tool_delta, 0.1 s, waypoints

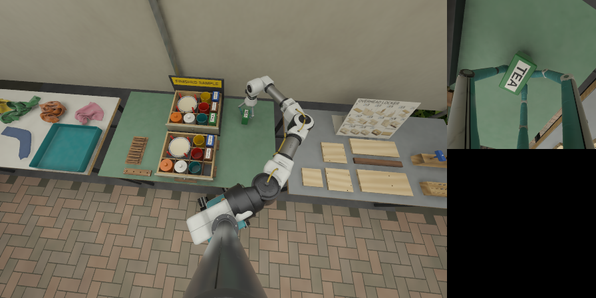R 184 989 673, 0 100 0, 98 0 -19, 45, tips 0 -39 199, 16 18 196, -17 18 196. Base. Camera 1081, 0 93 36, 100 0 0

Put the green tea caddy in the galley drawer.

R500500485500500499485t500530492i493476495m508476495 B500500500
